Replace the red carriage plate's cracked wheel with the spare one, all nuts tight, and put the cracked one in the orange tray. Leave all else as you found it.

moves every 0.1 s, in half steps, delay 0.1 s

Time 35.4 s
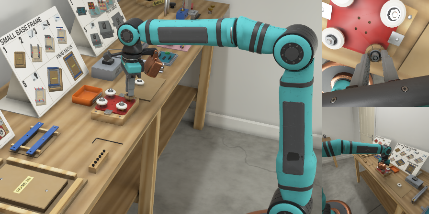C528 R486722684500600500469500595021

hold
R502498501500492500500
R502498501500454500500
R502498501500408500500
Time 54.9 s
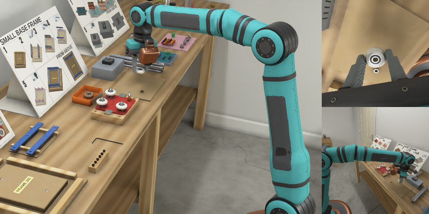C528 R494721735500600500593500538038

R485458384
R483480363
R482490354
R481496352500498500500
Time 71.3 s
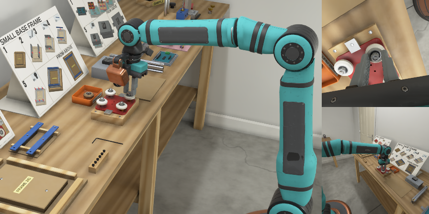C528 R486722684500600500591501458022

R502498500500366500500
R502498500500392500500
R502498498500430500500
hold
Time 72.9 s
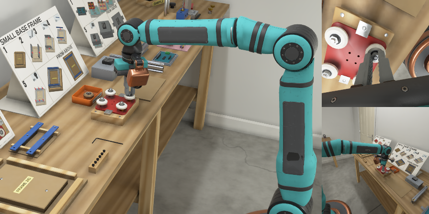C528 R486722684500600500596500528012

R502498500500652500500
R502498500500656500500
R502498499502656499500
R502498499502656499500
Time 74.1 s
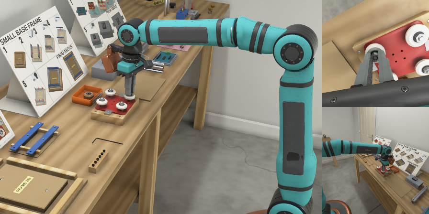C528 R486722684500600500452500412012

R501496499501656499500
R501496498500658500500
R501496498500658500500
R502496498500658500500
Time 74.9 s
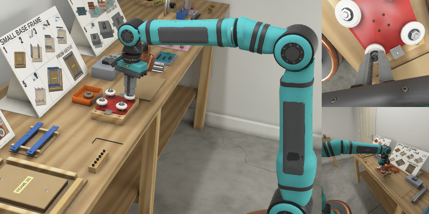C528 R486722684500600500424500565012

R501496498500634500500
R501496498500608500500
R501496498500570500500
hold
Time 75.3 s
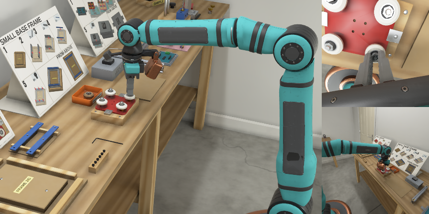C528 R486722684500600501489500599012

hold
hold
hold
hold
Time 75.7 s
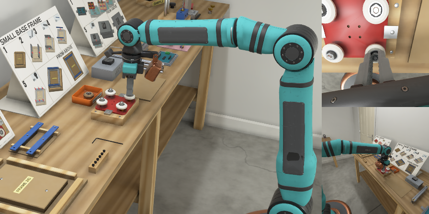C528 R486722684500600500505499600012

R500496500500500500515
R500496500500500500510
hold
hold
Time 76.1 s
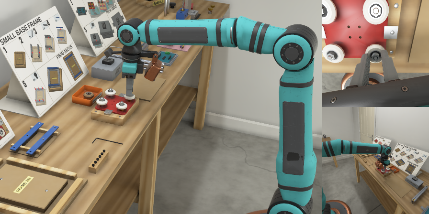C528 R486722684500600500506499600022

R504498498500492500500
R502498498500452500500
R502498498498408500500
R502498500498370500500
R502498500500352500500
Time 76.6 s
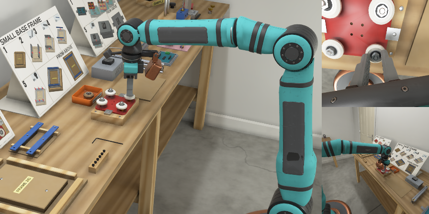C528 R486722684500600500487500599022

R503498499499346502500
R503496499500344500500
R501498498500344500500
R502498499500344500500
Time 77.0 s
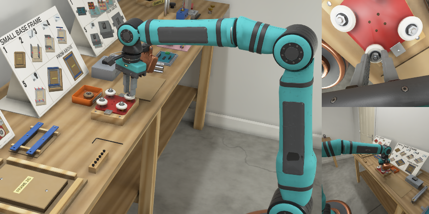C528 R486722684500600500420500560022

R502498499500344500500
R502496500500344502500
R502496500500342502500
R502498498500342502500
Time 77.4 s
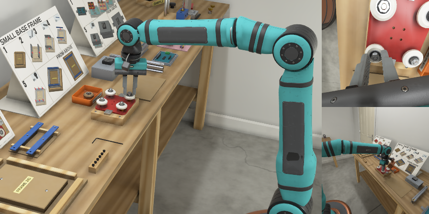C528 R486722684501600500400501492022

R503498499500342500500
R503498500500344500500
R501498499500344500500
R502498499500344500500
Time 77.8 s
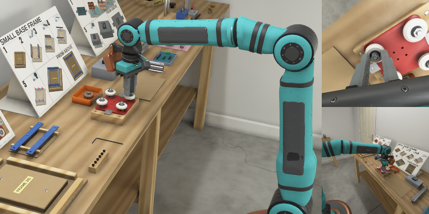C528 R486722684500600500449500414022

R502498499500344500500
R502498500498344500500
R502498500498344500500
R502498501498344499500
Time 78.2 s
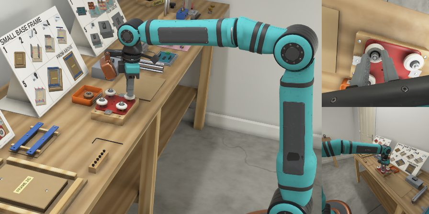C528 R486722684500600501519501402022

R500498500500342500500
R501496498500342500500
R502496499500342500500
R502496499500348500500
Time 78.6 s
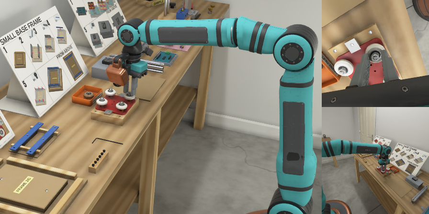C528 R486722684500600500591500458022

R502498500500366500500
R502498500500392500500
R502500500500430500500
hold
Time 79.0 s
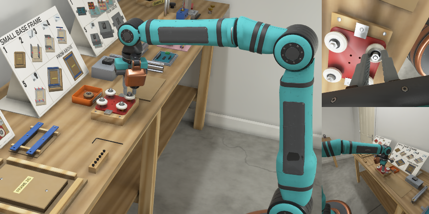C528 R486722684500600500595500530022

hold
hold
hold
R501498498500500500478
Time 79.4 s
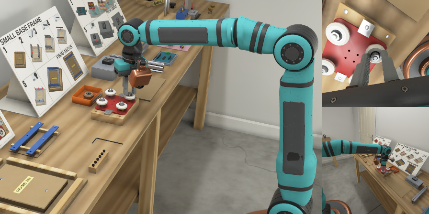C528 R486722684500600500589500545022

hold
hold
hold
R501498498500508500500
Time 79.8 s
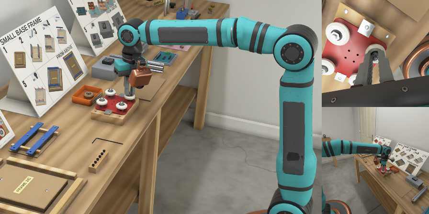C528 R486722684500600500589500545012

R501498498500546500500
R501498498500592500500
R501498498500628500500
R502498499500646500500
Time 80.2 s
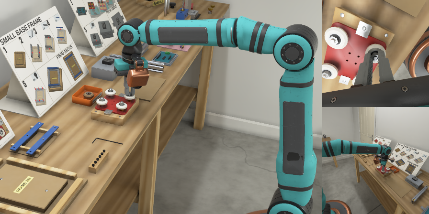C528 R486722684500600500594500535012

R502498498500652500500
R502498500500656500500
R502498499500656500500
R502498499500656500500
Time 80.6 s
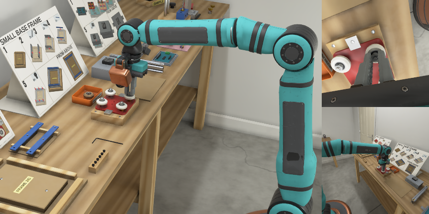C528 R486722684500600500588500452012

R502498499501656502500
R501498498502658501500
R501498498502658501500
R500498498500658500500
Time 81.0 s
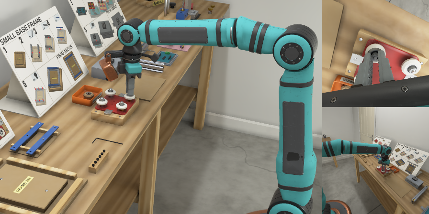C528 R486722684500600500533500406012

R502498498500656500500
R502498500502656500500
R502496499502656499500
R502496499502656499500
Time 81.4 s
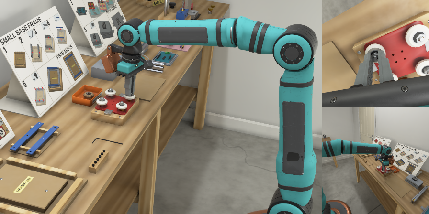C528 R486722684500600500443500418012

R501496499500656500500
R501496498500656500500
R501496498500658500500
R502496498500658500500
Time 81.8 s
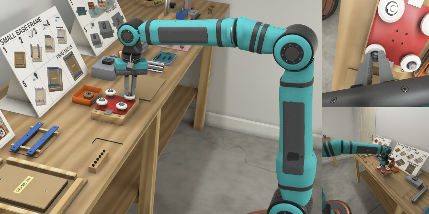C528 R486722684500600500401500487012

R502496500500658500500
R502496499500656500500
R502496499500656500500
R502496499500652500500
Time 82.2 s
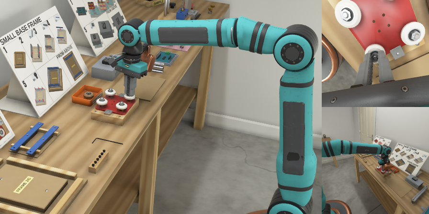C528 R486722684500600500424500565012

R501496498500634500500
R501496498500608500500
R502496499500570500500
R502496498500538500500
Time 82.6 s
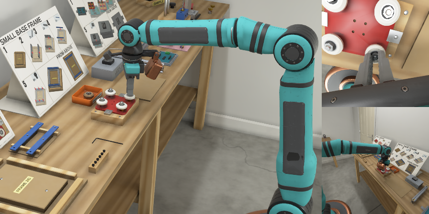C528 R486722684500600500482500598012

hold
hold
hold
hold
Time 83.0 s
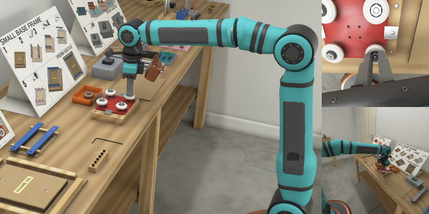C528 R486722684500600500505500600012

R502496500500500500514
R502496500500500500510
hold
hold
